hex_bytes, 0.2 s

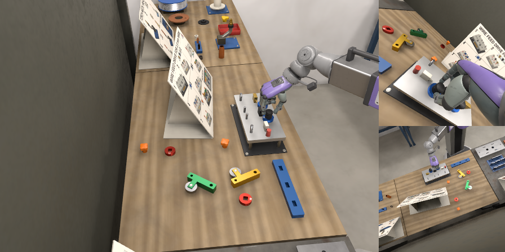R 257 724 875, -1 100 0, -100 -1 -8, 10, tips 15 26 121, 16 68 123, 6 34 81, -8 30 75, -18 32 65. Base. Camera 834, -3 67 75, 100 5 0

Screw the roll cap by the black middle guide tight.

800800800800800800E7376482980188F7E8801800800800800800800800800800800800800
